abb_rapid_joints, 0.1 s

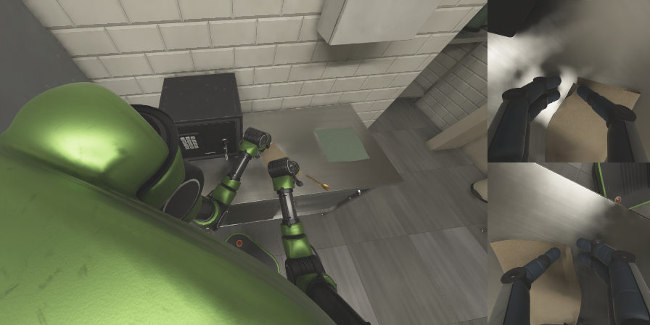R joints -46 13 95 -38 -86 -122, 484 86 918, 6 -2 -100, -96 29 -7, 22, tips 0 -20 146, 12 19 147, -12 19 147. L joints 8 2 109 7 -68 161, 549 282 919, 7 10 -99, 99 -16 5, 22, tips 0 20 146, 12 -19 147, -12 -19 147. Torso joints 680. Camera 86 42 1670, 41 31 -86, 61 -80 0
T_ROB_R: MoveAbsJ [-45.9,13.3,94.8,-38.2,-85.6,-122.2], vmax, fine, tool0;
T_ROB_R: g_MoveTo 22.1;
T_ROB_R: Set_thumb [0.0,-20.2,145.6];
T_ROB_R: Set_index [11.5,19.1,146.8];
T_ROB_R: Set_middle [-11.5,18.9,146.7];
T_ROB_L: MoveAbsJ [7.5,2.3,109.0,7.4,-68.4,161.0], vmax, fine, tool0;
T_ROB_L: g_MoveTo 22.0;
T_ROB_L: Set_thumb [0.0,20.2,145.8];
T_ROB_L: Set_index [11.5,-18.9,147.0];
T_ROB_L: Set_middle [-11.5,-18.9,146.7];
Set_torso [680.3];

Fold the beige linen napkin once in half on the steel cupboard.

T_ROB_R: MoveAbsJ [-45.8,13.4,94.8,-38.1,-85.5,-122.2], vmax, fine, tool0;
T_ROB_R: g_MoveTo 18.8;
T_ROB_R: Set_thumb [0.0,-17.2,145.6];
T_ROB_R: Set_index [11.5,16.1,146.8];
T_ROB_R: Set_middle [-11.5,15.9,146.7];
T_ROB_L: MoveAbsJ [7.5,2.5,108.6,7.4,-68.2,161.0], vmax, fine, tool0;
T_ROB_L: g_MoveTo 18.8;
T_ROB_L: Set_thumb [0.0,17.2,145.8];
T_ROB_L: Set_index [11.5,-15.9,147.0];
T_ROB_L: Set_middle [-11.5,-16.0,146.6];
